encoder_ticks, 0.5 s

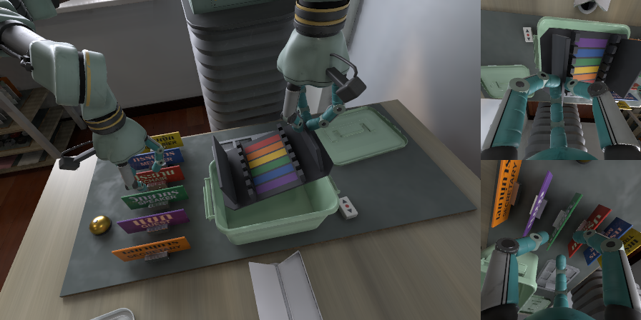R joints 93 55 -103 98 -118 94 18, 499 -335 145, 0 0 -100, -100 6 0, 44, tips 0 -30 146, 26 15 147, -26 15 147. L joints 96 3 -84 62 -130 120 -41, 584 -15 278, 2 -1 -100, 52 -85 2, 5, tips 0 9 145, 14 -2 140, 5 -7 142. Torso joints 360. Base. Camera 863 -173 554, -64 10 -76, 24 97 -7
3102,2671,873,3163,700,3122,2257,44,0,-30,146,26,15,147,-26,15,147,3139,2086,1095,2751,568,3416,1581,5,0,9,145,14,-2,140,5,-7,142,360,0,0,2048

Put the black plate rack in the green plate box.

3102,2671,873,3163,700,3122,2257,44,0,-30,147,26,15,147,-26,15,147,3112,2089,1094,2762,558,3396,1604,25,2,-19,123,-12,6,124,21,20,118,360,0,0,2048
